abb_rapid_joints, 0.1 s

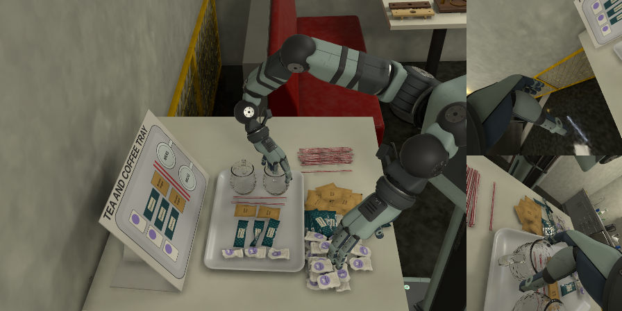R joints 119 26 -40 88 -66 -49 -112, 363 -390 75, 0 0 -100, -32 95 0, 81, tips 13 -11 103, 20 89 104, 5 90 105, -8 34 55. L joints 163 21 48 113 52 -20 -3, 471 116 367, 0 0 -100, -100 0 0, 81, tips 13 10 103, 18 -89 104, 3 -89 105, -11 -90 102. Torso joints 749. Base. Camera 842 529 1065, -27 -70 -66, -91 42 -7
T_ROB_R: MoveAbsJ [118.6,26.5,-40.1,87.9,-66.0,-49.3,-111.7], vmax, fine, tool0;
T_ROB_R: g_MoveTo 80.6;
T_ROB_R: Set_thumb [13.0,-11.0,102.8];
T_ROB_R: Set_index [19.9,89.1,104.3];
T_ROB_R: Set_middle [4.9,90.0,105.3];
T_ROB_R: Set_ring [-8.2,33.8,55.0];
T_ROB_L: MoveAbsJ [162.9,21.0,47.8,113.5,52.3,-20.3,-3.3], vmax, fine, tool0;
T_ROB_L: g_MoveTo 80.6;
T_ROB_L: Set_thumb [12.6,10.3,103.3];
T_ROB_L: Set_index [17.8,-89.0,104.3];
T_ROB_L: Set_middle [3.4,-89.5,105.3];
T_ROB_L: Set_ring [-10.6,-90.1,102.1];
Set_torso [749.3];
Set_base [0.0,0.0,0.0];

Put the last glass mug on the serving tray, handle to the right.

T_ROB_R: MoveAbsJ [120.3,25.9,-41.1,88.9,-66.4,-49.9,-111.4], vmax, fine, tool0;
T_ROB_R: Set_thumb [13.1,-10.6,103.1];
T_ROB_R: Set_index [20.1,88.8,104.4];
T_ROB_R: Set_middle [4.8,90.3,105.3];
T_ROB_R: Set_ring [-8.2,33.7,54.8];
T_ROB_L: MoveAbsJ [162.9,21.1,47.8,113.5,52.3,-20.3,-3.3], vmax, fine, tool0;
Set_base [-0.2,0.0,0.0];
